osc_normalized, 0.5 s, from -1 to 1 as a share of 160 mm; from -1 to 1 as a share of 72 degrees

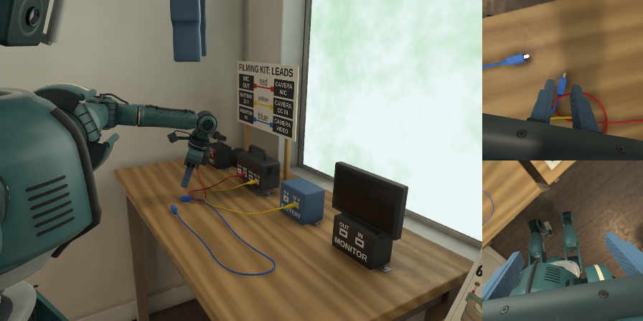R 322 -144 498, 0 0 -100, 0 -100 0, 110. L 230 616 71, -35 1 -94, 3 100 0, 23. Base. Camera 346 -503 501, 5 95 -31, 100 -6 0

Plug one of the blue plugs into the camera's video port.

[0.000, 0.000, 0.000, 0.000, 0.000, 0.000, -1.00, -0.016, 0.020, -0.067, 0.000, 0.000, 0.005, 0.59, 0.000, 0.000, 0.000]
